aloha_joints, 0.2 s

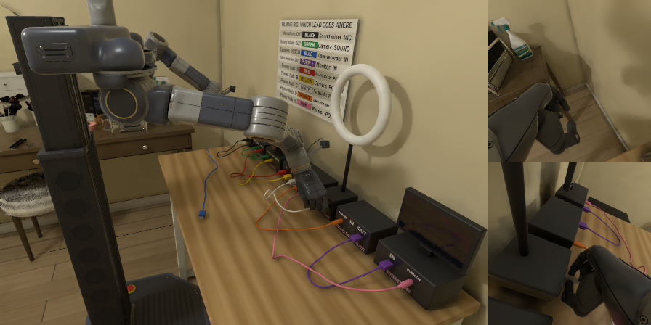R joints 17 80 -117 62 -119 81 -26, 596 -208 29, 27 5 -96, -2 -100 -6, 0, tips 17 35 106, 19 56 107, 6 45 63, -10 43 56, -22 42 51. L joints 72 99 -127 91 -129 60 -37, 458 543 102, 32 3 -95, 9 -100 0, 9, tips 17 -30 107, 17 -65 108, 7 -43 74, -10 -40 66, -21 -39 60. Torso joints 579. Base. Camera 130 -900 567, 27 86 -43, 96 -29 0
[1.249, 1.725, -2.222, 1.592, -2.251, 1.050, -0.645, 0.10, 0.017, -0.030, 0.107, 0.017, -0.065, 0.108, 0.007, -0.043, 0.074, -0.010, -0.040, 0.066, -0.021, -0.039, 0.060, 0.292, 1.392, -2.036, 1.079, -2.081, 1.422, -0.451, 0.00, 0.017, 0.035, 0.106, 0.019, 0.056, 0.107, 0.006, 0.045, 0.063, -0.010, 0.043, 0.056, -0.022, 0.042, 0.051, 0.579, 0.000, 0.000, 0.000]

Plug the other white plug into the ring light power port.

[1.253, 1.727, -2.221, 1.597, -2.252, 1.050, -0.643, 0.10, 0.018, -0.029, 0.106, 0.017, -0.064, 0.108, 0.007, -0.043, 0.074, -0.010, -0.040, 0.066, -0.021, -0.039, 0.060, 0.303, 1.393, -2.042, 1.100, -2.085, 1.424, -0.440, 0.00, 0.019, 0.047, 0.100, 0.021, 0.045, 0.101, 0.006, 0.045, 0.063, -0.010, 0.043, 0.056, -0.022, 0.042, 0.051, 0.579, 0.000, 0.000, 0.000]
